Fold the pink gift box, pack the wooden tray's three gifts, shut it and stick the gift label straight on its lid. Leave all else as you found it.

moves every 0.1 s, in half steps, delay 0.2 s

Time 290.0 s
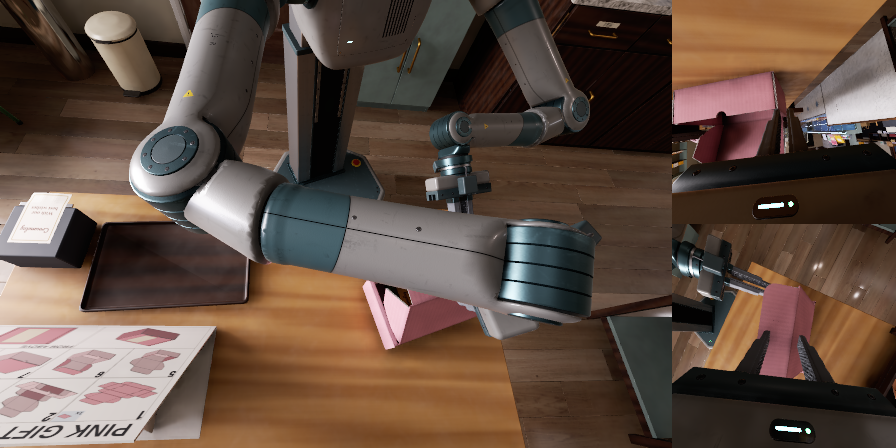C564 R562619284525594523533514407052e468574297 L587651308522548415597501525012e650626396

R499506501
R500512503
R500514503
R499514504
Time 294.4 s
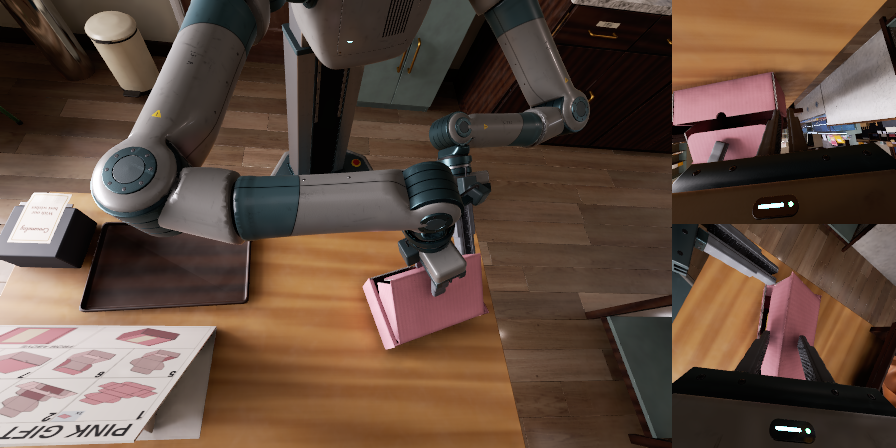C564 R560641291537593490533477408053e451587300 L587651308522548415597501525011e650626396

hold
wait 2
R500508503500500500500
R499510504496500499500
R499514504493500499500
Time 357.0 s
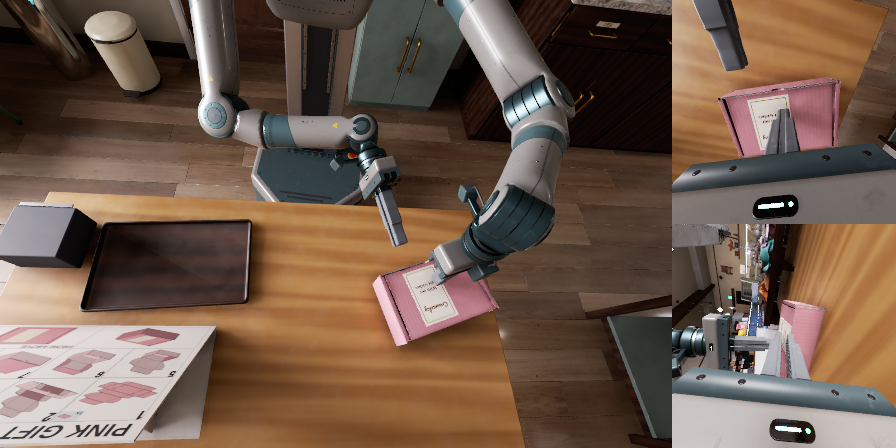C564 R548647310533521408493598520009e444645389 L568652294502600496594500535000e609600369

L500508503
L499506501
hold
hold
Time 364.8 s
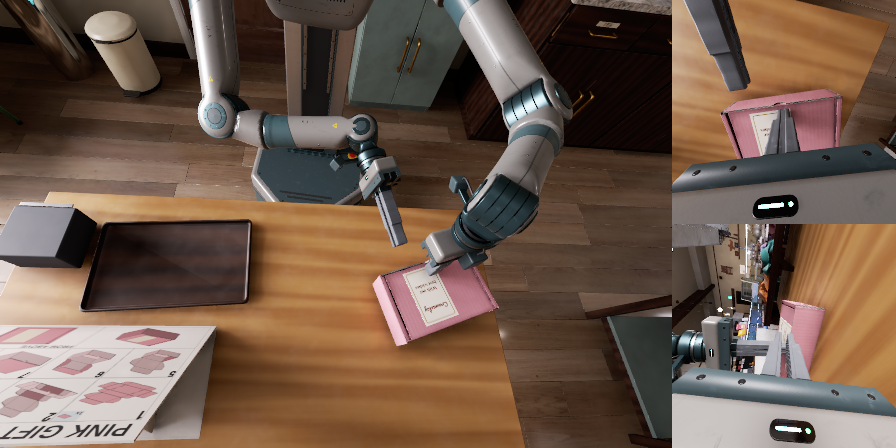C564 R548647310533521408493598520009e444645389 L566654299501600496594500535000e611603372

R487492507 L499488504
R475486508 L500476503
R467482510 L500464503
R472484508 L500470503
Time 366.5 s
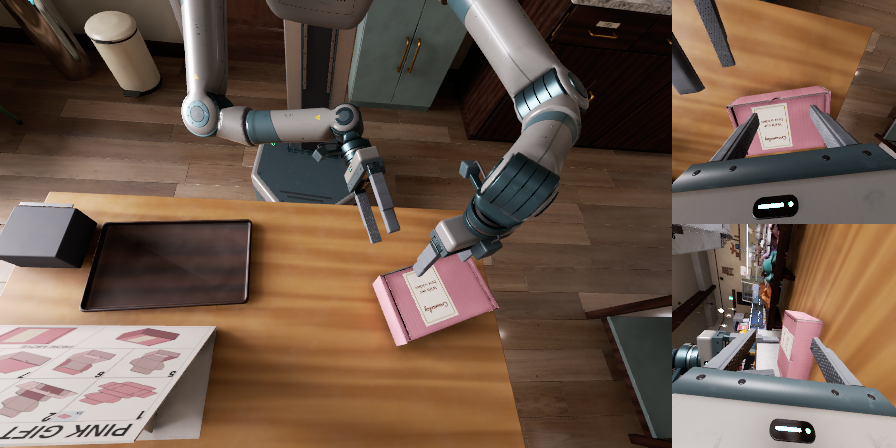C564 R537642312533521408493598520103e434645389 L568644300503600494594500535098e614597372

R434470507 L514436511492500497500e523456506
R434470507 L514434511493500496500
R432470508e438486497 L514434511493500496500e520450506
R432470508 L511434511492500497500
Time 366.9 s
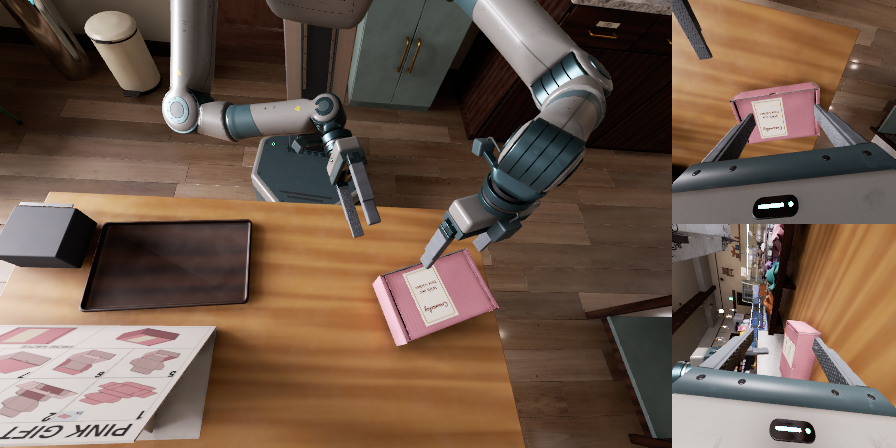C564 R526637313533521408493598520110e423644389 L570634302504599488594500535110e619589373

R434472507 L511436511493500499500e518450510
R436474507 L511440511493500499500e517448508
R443476506e449486503 L511446508494500497500
R456482504 L508458508494500497500
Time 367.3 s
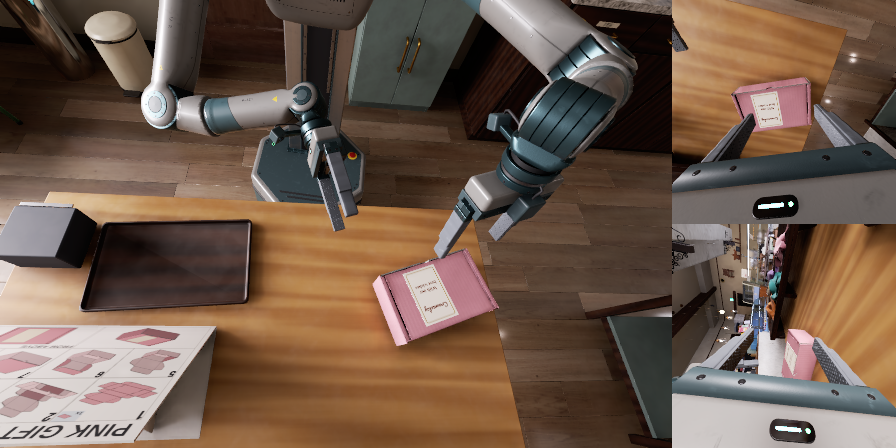C564 R515633314533521408493598520110e412641389 L573623303506598484594500535110e623581375

R470486504 L504468507
R484494504
hold
hold
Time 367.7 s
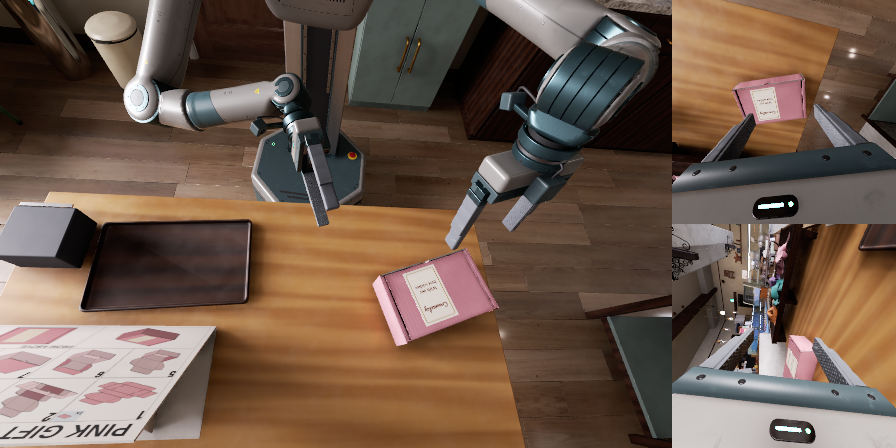C564 R507630315533521408493598520110e405639389 L574616304507598480594500535110e625574377

hold
hold
hold
hold
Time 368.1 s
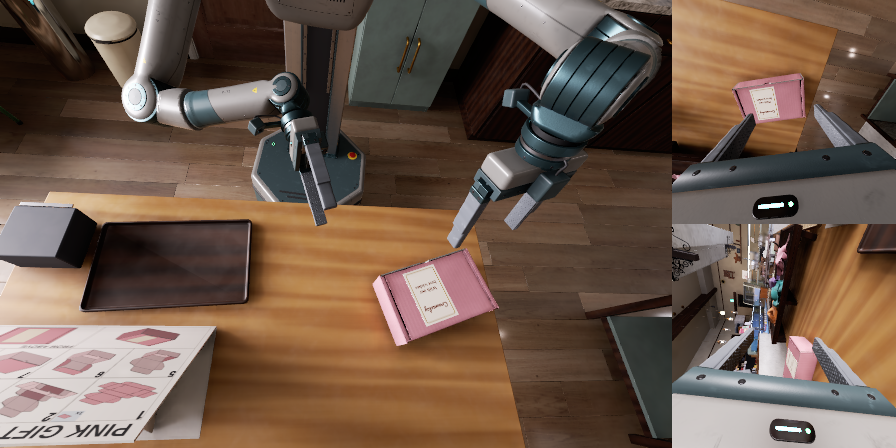C564 R507630315533521408493598520110e404639389 L575615304507598480594500535110e625574377

R499498501
hold
hold
hold
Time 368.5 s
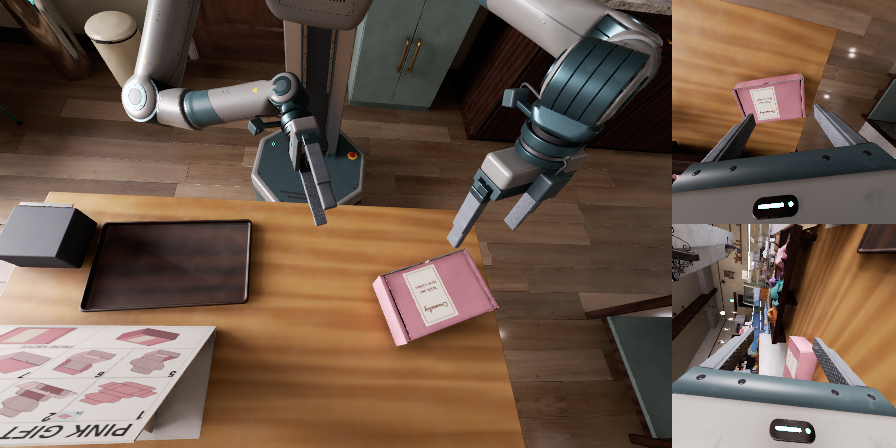C564 R507629315533521408493598520110e404639389 L575615304507598480594500535110e625574377

done
